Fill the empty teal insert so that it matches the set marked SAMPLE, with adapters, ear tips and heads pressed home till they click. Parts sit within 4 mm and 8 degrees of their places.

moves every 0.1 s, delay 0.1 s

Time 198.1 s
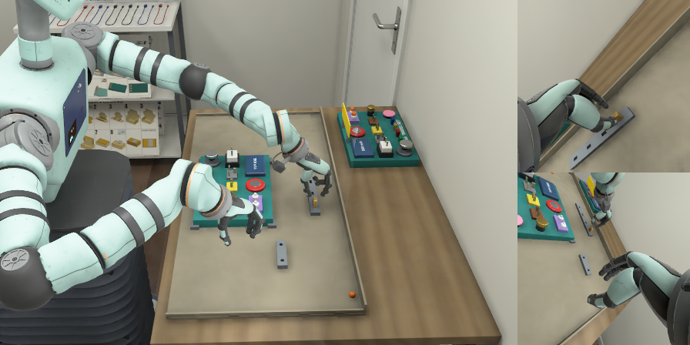C536 R490681444501600499584500554039t512514605i518565606m504565605e415646383 L534704505498600500400498497011t513477604i513444606m506463562e458656560

L498510503
L497512502
L497510502
L498505502
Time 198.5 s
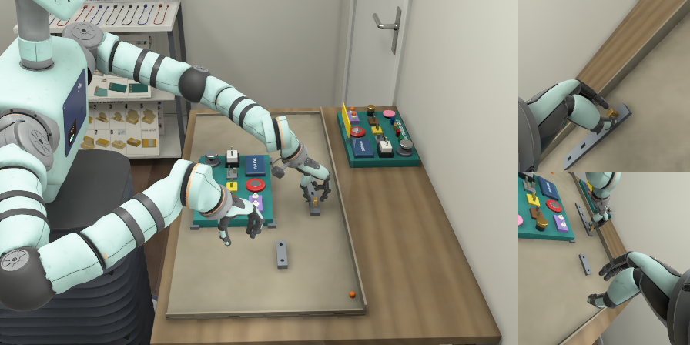C536 R490681444501600499584500554039t512514605i518565606m504565605e415646383 L533709506499600500400498497011t513477604i513444606m506463562e457658560

hold
hold
Lt500498500i500504500
L499499501t499496500i500506500
Li500506500
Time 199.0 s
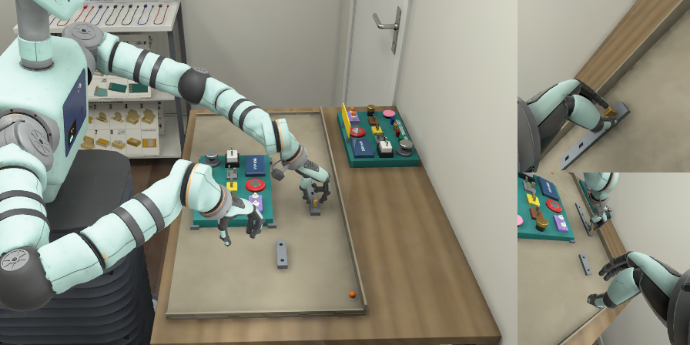C536 R490681444501600499584500554039t512514605i518565606m504565605e415646383 L533710506499600500400499497009t513476604i513446606m506463562e457659560

Lt500496500i501506500
Lt500496500i501506500
Lt500496500i501506500
hold
